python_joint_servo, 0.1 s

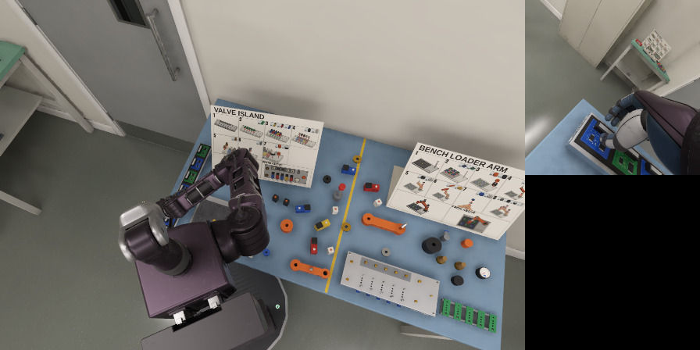R joints 58 18 -109 104 16 -53 67, 366 93 872, 0 0 -100, 67 74 0, 20, tips 13 23 105, 20 55 106, 5 55 105, -8 34 55, -18 33 50. Torso joints 802. Base. Camera -136 -143 2076, 39 -13 -91, -39 -92 -3
arm.servo_j([1.008, 0.313, -1.903, 1.819, 0.280, -0.922, 1.166])
arm.gripper.move(0.020)
arm.move_thumb(0.013, 0.023, 0.105)
arm.move_index(0.020, 0.055, 0.106)
arm.move_middle(0.005, 0.055, 0.105)
arm.move_ring(-0.008, 0.034, 0.055)
arm.move_little(-0.018, 0.033, 0.050)
torso.move(0.802)
base.move(0.000, 0.000, 0.000)

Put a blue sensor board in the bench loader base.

arm.servo_j([1.000, 0.307, -1.901, 1.812, 0.268, -0.933, 1.172])
arm.move_thumb(0.013, 0.023, 0.104)
arm.move_index(0.020, 0.054, 0.105)
arm.move_ring(-0.009, 0.034, 0.056)
arm.move_little(-0.017, 0.033, 0.050)
